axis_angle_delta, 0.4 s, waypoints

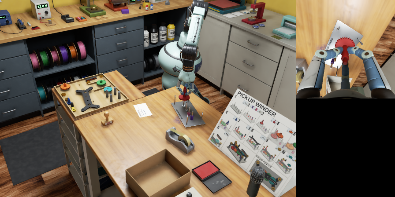R 159 -597 911, -2 2 -100, 73 68 0, 10, tips 0 -16 146, 11 6 147, -10 5 146. Base. Camera 624 -1948 1824, -38 73 -56, 88 47 1

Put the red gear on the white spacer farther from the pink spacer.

position: 0.0 0.0 -0.5; rotation: 0.45 0.89 0.00 0.4; gripper: 0.0; thumb: 0.0 1.4 -0.7; index: -1.0 -1.1 -0.7; middle: 0.7 -0.8 -0.5
base: 0.0 0.0 0.0
